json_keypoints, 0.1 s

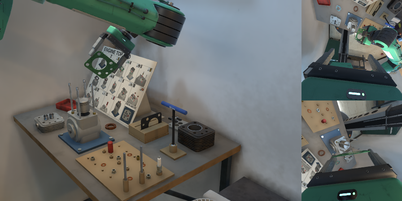R 466 -154 300, -61 30 -73, -68 26 68, 103. L 604 -61 558, -55 -7 -83, -1 -100 9, 110. Base. Camera -348 -987 610, 74 56 -38, 60 -80 -1
{"right": {"points": [539.3, -190.7, 387.5, 508.0, -170.5, 257.8, 423.6, -138.4, 341.7]}, "left": {"points": [669.7, -52.6, 658.2, 602.8, -125.5, 564.2, 604.2, 4.0, 552.7]}, "base": [0.0, 0.0, 0.000]}

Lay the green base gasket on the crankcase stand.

{"right": {"points": [535.7, -176.6, 391.8, 498.5, -138.7, 268.4, 411.3, -145.7, 351.5]}, "left": {"points": [669.5, -52.5, 658.3, 602.6, -125.4, 564.3, 604.1, 4.1, 552.8]}, "base": [0.1, 0.1, 0.000]}
